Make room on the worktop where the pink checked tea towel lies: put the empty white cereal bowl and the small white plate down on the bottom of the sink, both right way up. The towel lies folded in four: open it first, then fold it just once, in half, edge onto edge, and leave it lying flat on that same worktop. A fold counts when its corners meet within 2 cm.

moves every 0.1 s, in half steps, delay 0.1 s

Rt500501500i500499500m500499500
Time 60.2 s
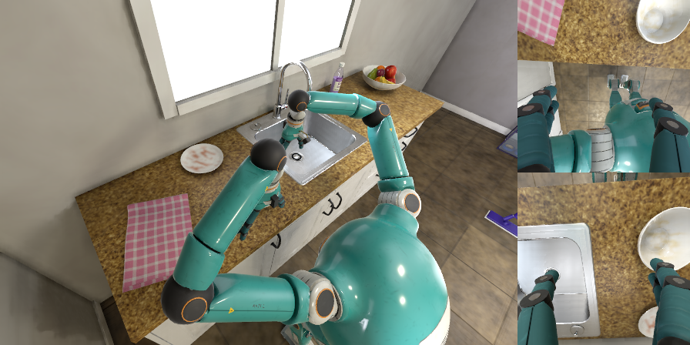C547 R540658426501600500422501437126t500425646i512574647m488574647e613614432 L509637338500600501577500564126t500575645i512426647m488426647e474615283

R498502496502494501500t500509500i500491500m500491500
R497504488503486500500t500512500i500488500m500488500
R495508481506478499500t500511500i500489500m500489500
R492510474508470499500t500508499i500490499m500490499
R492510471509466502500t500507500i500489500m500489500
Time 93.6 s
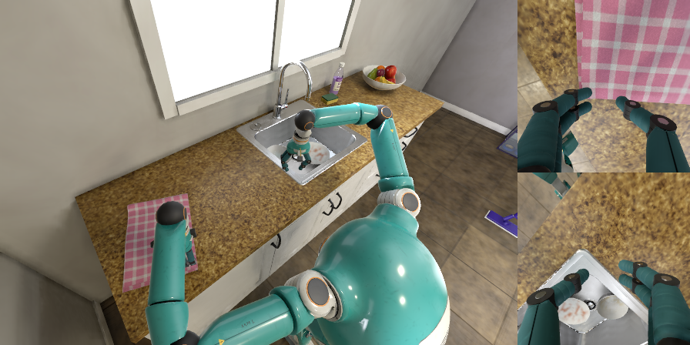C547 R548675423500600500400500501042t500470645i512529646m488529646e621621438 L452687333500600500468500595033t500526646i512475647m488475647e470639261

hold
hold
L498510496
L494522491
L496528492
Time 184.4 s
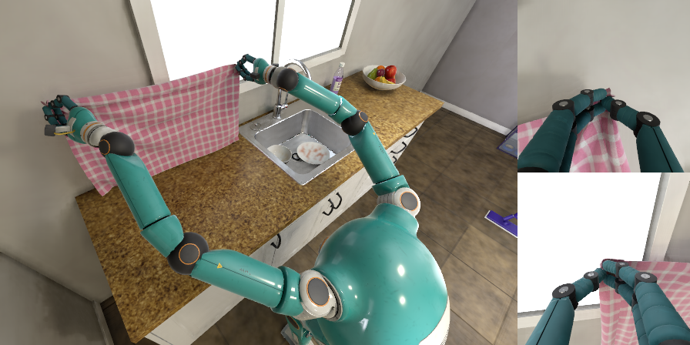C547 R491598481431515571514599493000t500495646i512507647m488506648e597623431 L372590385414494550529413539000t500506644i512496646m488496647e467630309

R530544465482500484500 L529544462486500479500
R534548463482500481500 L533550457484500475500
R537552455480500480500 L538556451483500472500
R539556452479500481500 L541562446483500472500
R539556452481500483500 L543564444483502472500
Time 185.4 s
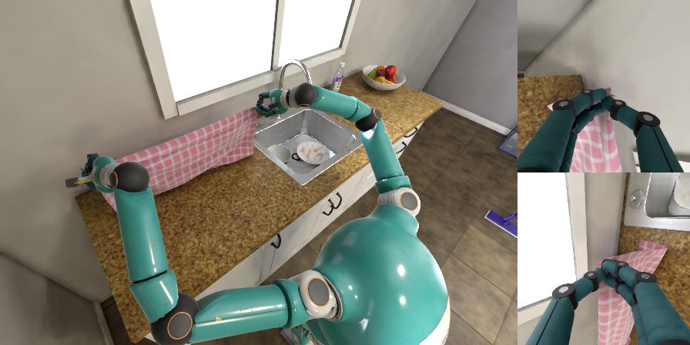C547 R511628457444559558545580461000t500495646i512507647m488506648e611622437 L394622358424547544489423563000t500506644i512496646m488497646e466633277

R536558452480500480500 L540562448482500471500
R536556452480500480500 L540562448485500471500
R538556454480500480500 L541564446485500471500
R538556454479500481500 L540562445482500471500
R538556454479500481500e509506504 L540562448482500471500
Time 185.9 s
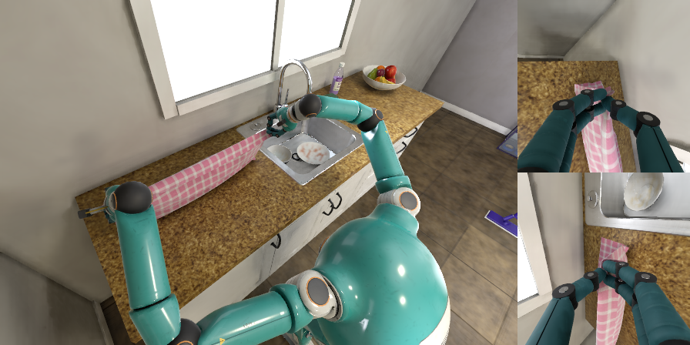C547 R522644443457578545558563448000t500495646i512507647m488506647e614625439 L406640343440572535470439573000t500506644i512496646m488497646e469636266

R537554455480500480500e508504503 L540562448482500471500
R535554454480500480500 L539562446482500471500
R536556452479500479500 L541564446483500469500
R537554455480500480500 L540562448483500469500m500521488
R537554455479500481500 L540562448482502471500
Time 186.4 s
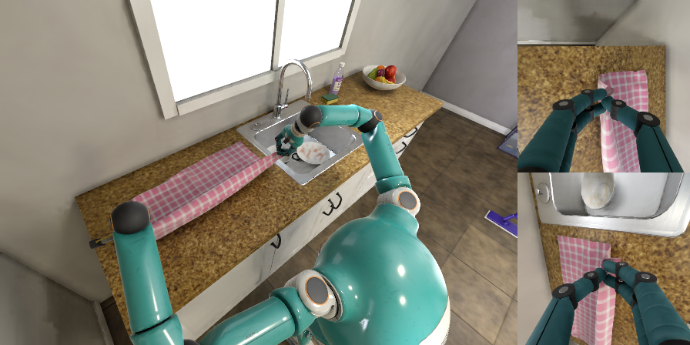C547 R533660430472592529567540438000t500495646i512507647m488506647e615627440 L418658328462590522456462581000t500506644i512496646m488497646e472638257

R537552455479500481500 L541560446482502471500
R535546454480498480500 L540556448483500472500
R532538459483498482500e502508504 L534546456484500478500
R530534465484498485500 L526536462486502482500
R528528466484498485500 L527532465488502483500
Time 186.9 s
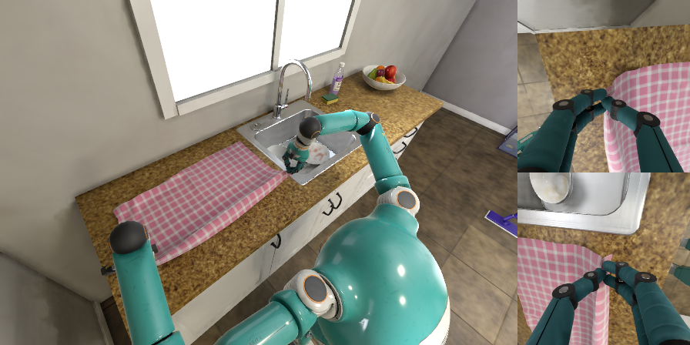C547 R543673417488599512573517434000t500495646i512507647m488506647e615632442 L429673314485599507450486586000t500506644i512496646m488497646e476640251

R527526465487498485500 L527530465488502483500e505512486
R528526463487498485500 L528530463488502483500e506508489
R527524465485498486500 L527528465488502486500e507506488
R525520471487498487500 L523526470490502487500e506506489
R517516478490498490500 L516518479493502490500e505500494
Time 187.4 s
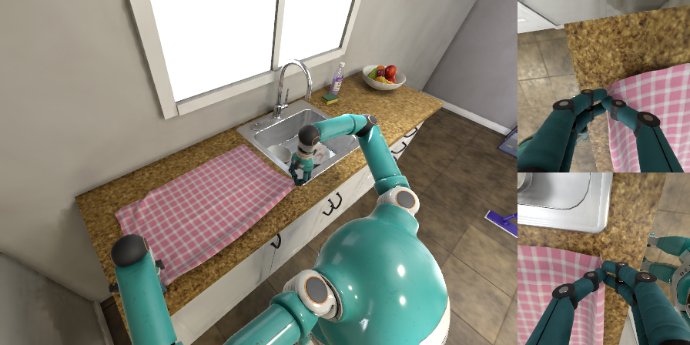C547 R552680407503600498575497434000t500495646i512506647m488506647e615635443 L438682303501600496451504587000t500506644i512496646m488497646e478642246

R510510487 L510512487
hold
hold
hold
hold
R500510500495500496500 L501510498497500498500
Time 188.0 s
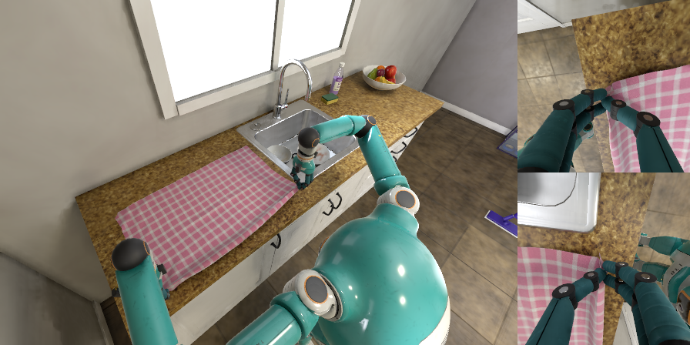C547 R553682405505600496575493435000t500495646i512506647m488506647e614636444 L439683302503600494452506587000t500506644i512496646m488497646e479642246

R500522500492500491500 L502520497
R498530503491500488500 L500524500496500499500
R492532507492500491500 L496526502496500499500
R489528511494500495500 L494524508
R487524517 L491520511498500499500
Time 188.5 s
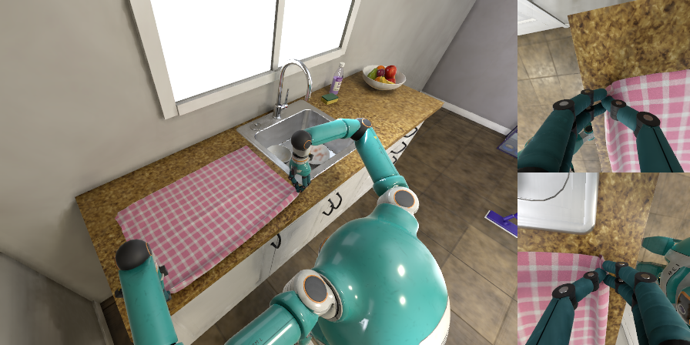C547 R552689406513598488574483436000t500495646i512506647m488506647e612641445 L438690302505599491452510587000t500506644i512496646m488497646e478642247

R487522517 L490516513
R489520514502500501500 L493514510
R501514498505500504500 L501512496503500502500
R514508485508500506500e514490501 L512508484506500502500
R521502476508500509500 L517502478
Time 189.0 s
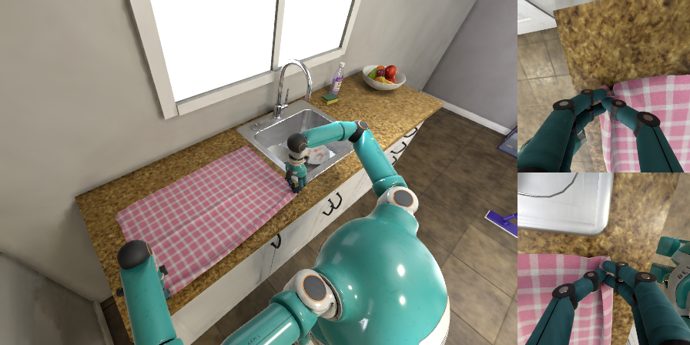C547 R551693408510599491575486435000t500495646i512506647m488506647e612643445 L438693302504600493452508587000t500506644i512496646m488497646e479642246

R521500476507500508500 L517500478503500502500
R516500479505500506500 L515502481503500502500
R512500484504500505500 L511502486503500502500
R507500490 L506500492
hold
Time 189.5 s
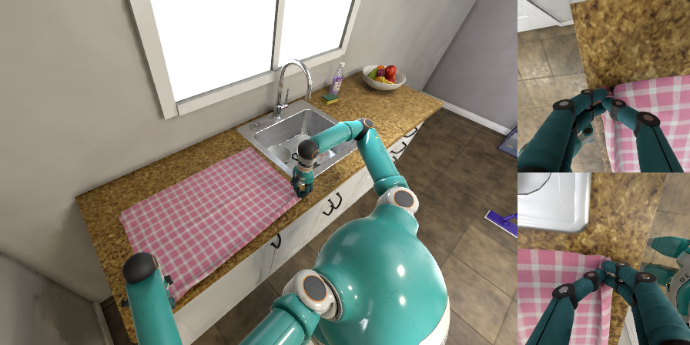C547 R555693403505600496575494435000t500495646i512506647m488506647e615641445 L442693298502600495452505587000t500506644i512496646m488497646e483643241

hold
hold
Rt500509496i500495498m500494497 Lt500479487i500518490m500517490
Rt500496498i500505499m500505499 L501498498t500495495i500502496m500501496
R501498498t500482499i500516500m500516499 Lt500514501i500484500m500483500
Rt500478499i500520500m500520500 L501498498t500522502i500478501m500478501
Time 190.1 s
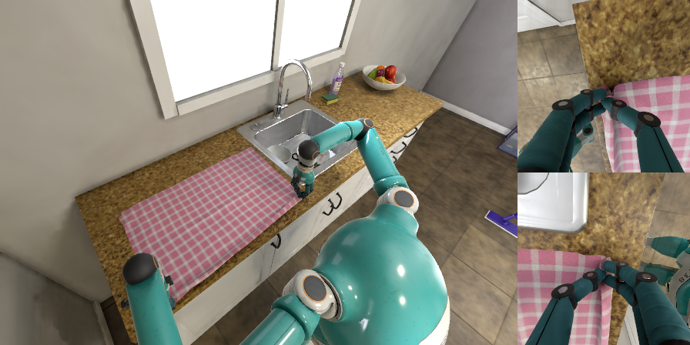C547 R555693402505600495575493435002t500491645i512510646m488510646e615641445 L442693298502600495452505587000t500507642i512493645m488494645e484643240

R501496498t500480500m500518500 L501498498t500524503i500477501m500476502
Rt500490500m500510500 L500496500t500513502i500487501m500486501
R500498500 L500496500i500495500m500495500
R500498500i500501500m500501500
R501496498 L501498498t500499500
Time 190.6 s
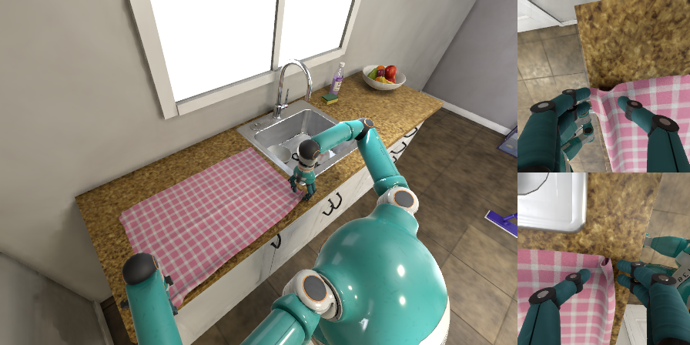C547 R555692402505600496575493435037t500472646i512527647m488527647e615641445 L442692298502600495452505587038t500528646i512473647m488473647e484643240

hold
R501498498 L501498498
L501498498
R500498500
hold
hold
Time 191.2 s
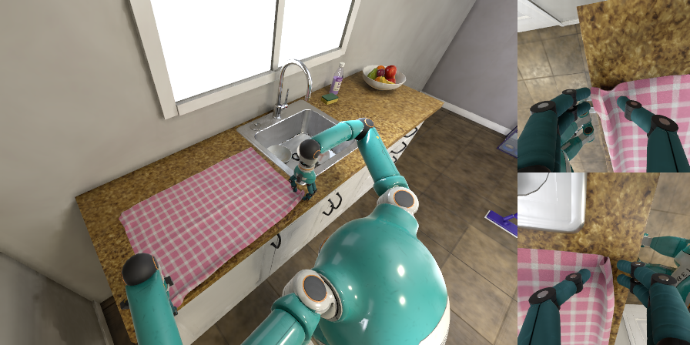C547 R556692402505600496575493435037t500472646i512527647m488527647e615640445 L442692297502600495452505587037t500528646i512473647m488473647e484643240

hold
R500476500 L500476500
R498454503 L496454505
R484452518500504500500 L481452525501496498500
R468462536502508501500e487480490 L464462550500492500500
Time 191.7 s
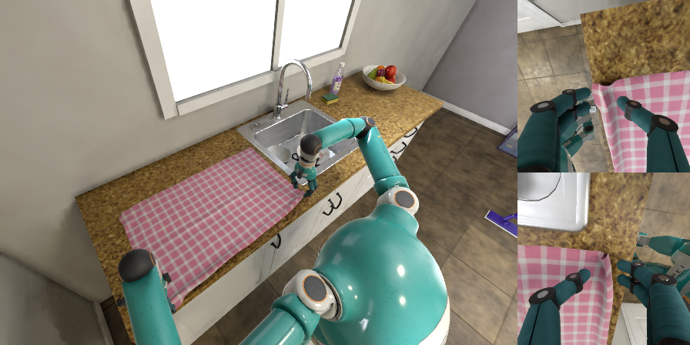C547 R555685403505600496575494434037t500472646i512527647m488527647e615638445 L442686298502600496451505587037t500528646i512473647m488473647e483642241

R455482549502508501500e485490493 L451480568500490500500
R451496554502510501500 L446494574502490501500
R451502554502510501500 L446502574502490501500
R451502554503510502500 L446502574502490501500
R450504555503510502500 L444502576500490503500e467494583
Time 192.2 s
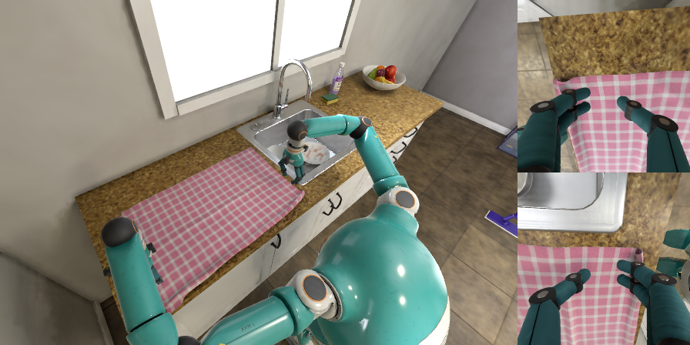C547 R542682416503600496569495428037t500472646i512527647m488527647e610637443 L427682317503600497443504582037t500528646i512473647m488473647e471640259

R451504554503510502500 L447502573502490504500
R460502545503508502500 L455500562502492504500
R470502533503506502500 L468502546502494501500
R482500517 L482500527
R494500505 L494500508
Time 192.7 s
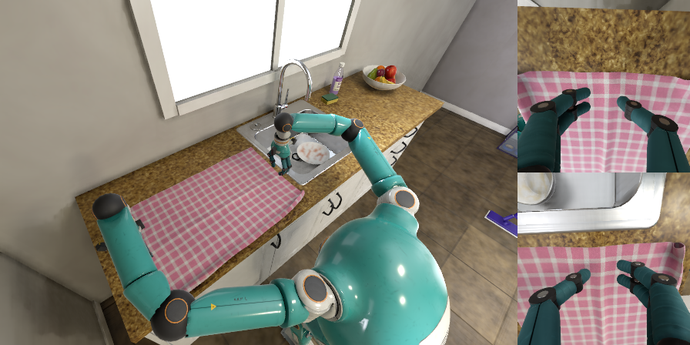C547 R532683428502600498563497423037t500472646i512527647m488527647e603639441 L415682333502600498437503578037t500528646i512473647m488473647e464640280

hold
hold
R501516498 L498516496
R501534498e505506504 L496534495
R501546498e510516507 L495546494
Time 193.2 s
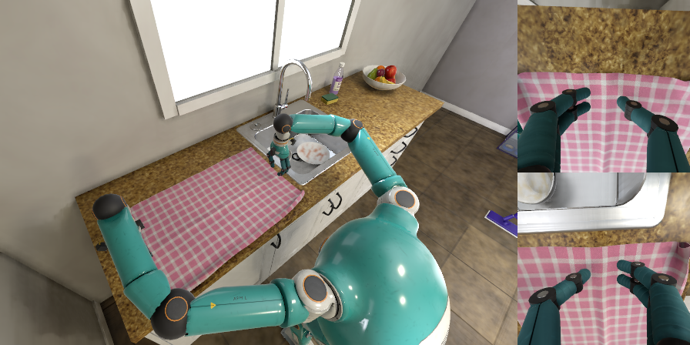C547 R531686428502600498563498423037t500472646i512527647m488527647e603640442 L415686333502600498437502578037t500528646i512473647m488473647e463641280

R501544498e507520508 L496548492
R501538498 L498540496
R500528500 L498528499
R500516500 L500514500
R500508500 L500508500
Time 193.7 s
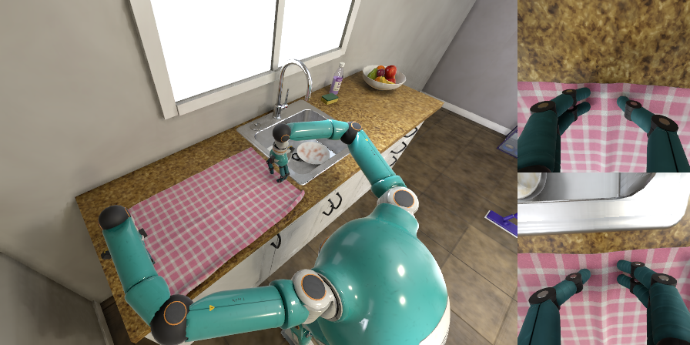C547 R532695428502600498563498423037t500472646i512527647m488527647e604644443 L414695332502600498437502578037t500528646i512473647m488473647e463643279

hold
hold
R507504490 L506504492
R516504479 L513504483
R525502471 L519504475
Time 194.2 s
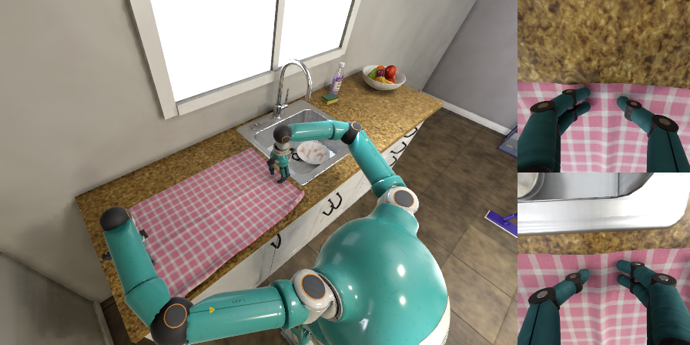C547 R533695426501600498563498423037t500472646i512525646m488527647e605644443 L415695331501600499437502578037t500528646i512473647m488473646e464643276

R528502466t500501500 L523504470i500501500
R531504463i500502500 L524504468
R530504460 L524504468
R532504462t500501500e516492502 L526506467
R530504465 L524506468498498499500
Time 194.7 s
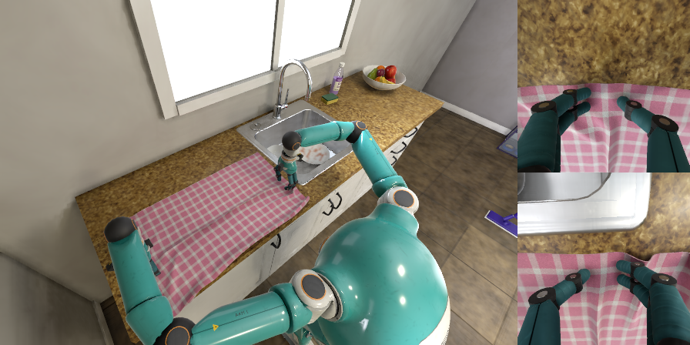C547 R541695416501600499563499423037t500472646i512526646m488527646e610643445 L422695323501600499437501578037t500528646i512474647m488473646e467642265

R524502468i500502501 L522504471i500499500
R519504475t500502500 L514504478
R511504486i500502501 L507506488
hold
Li500499500
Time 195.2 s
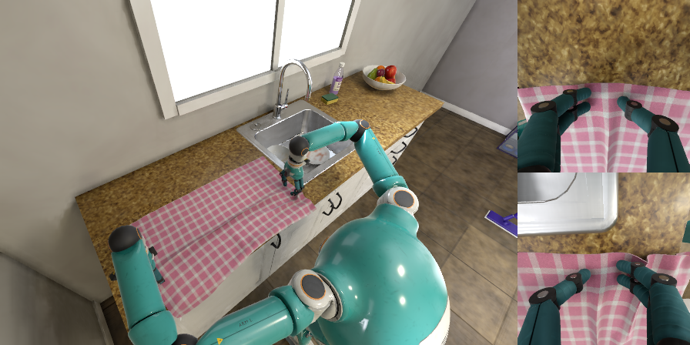C547 R546695411501600499563498423037t500472646i512526646m488527646e612642445 L425695318501600499437501578037t500528646i512474646m488473646e470642260

Ri500503501
L501504498
Lt500499499i500499500
hold
hold
